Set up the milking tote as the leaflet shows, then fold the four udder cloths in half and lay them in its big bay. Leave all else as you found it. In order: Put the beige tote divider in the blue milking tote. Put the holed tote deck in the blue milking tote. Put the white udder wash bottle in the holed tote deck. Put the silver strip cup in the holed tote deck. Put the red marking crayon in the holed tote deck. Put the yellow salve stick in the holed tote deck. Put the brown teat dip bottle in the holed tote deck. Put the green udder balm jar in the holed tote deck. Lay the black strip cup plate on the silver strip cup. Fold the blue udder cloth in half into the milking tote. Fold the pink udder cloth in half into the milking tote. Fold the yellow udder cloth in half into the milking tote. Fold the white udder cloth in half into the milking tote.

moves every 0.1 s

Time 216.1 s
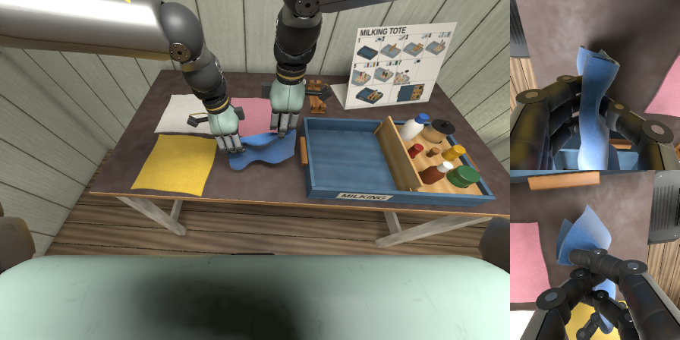C558 R519589341500600499494499400000t500504643i523485639m500516652r477485639e582497305 L487604340519598500506499600004t500509643i523491645m500487647r477491645e407512310 E500558

L495484502500500510500
L496484502500500510500
L498485501500501511500
L499488501500501509500
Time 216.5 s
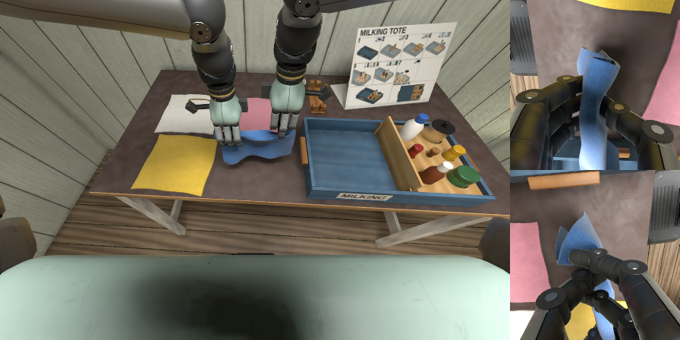C558 R519589341500600499494499400000t500505643i523485639m500516652r477485639e582497305 L485598341504600500507500600004t500509643i523491645m500487647r477491645e417505310 E500558

L499492501500500506500
L499496501
L499498500500500501500
hold
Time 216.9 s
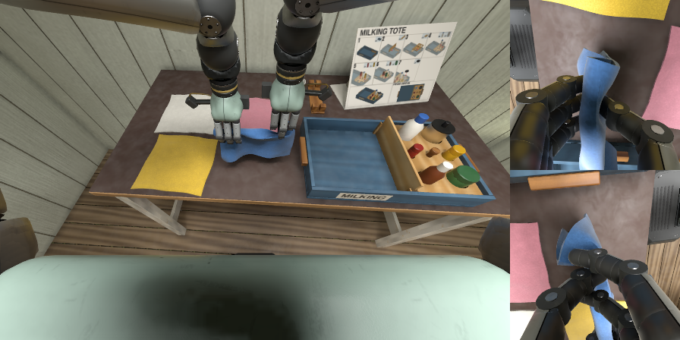C558 R519589341500600499494499400000t500504643i523485639m500516652r477485639e582497305 L484596342500600500506500600004t500509643i523491645m500487647r477491645e420503310 E500558

hold
Lt500496499
hold
hold
